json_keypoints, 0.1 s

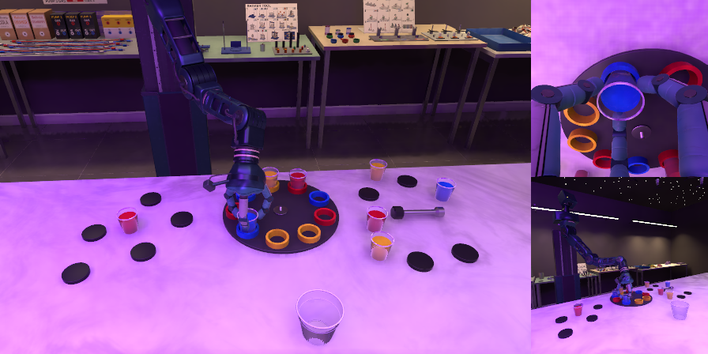R 602 215 57, 1 0 -100, -97 24 0, 46, tips 0 -30 152, 28 16 152, -28 16 152. Base. Camera 1371 156 671, -83 11 -54, 13 99 0
{"arm": {"points": [601.7, 214.2, 176.9, 634.3, 206.5, 57.1, 570.3, 222.5, 56.8], "thumb": [0.0, -29.8, 152.1], "index": [27.8, 16.1, 152.2], "middle": [-27.6, 16.0, 152.0]}, "base": [0.0, 0.0, 0.000]}

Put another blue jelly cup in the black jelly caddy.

{"arm": {"points": [601.8, 214.4, 178.2, 635.7, 206.3, 58.4, 569.1, 222.9, 58.1], "thumb": [0.0, -31.7, 152.1], "index": [29.2, 17.0, 152.2], "middle": [-29.1, 16.9, 152.0]}, "base": [0.2, 0.0, 0.000]}
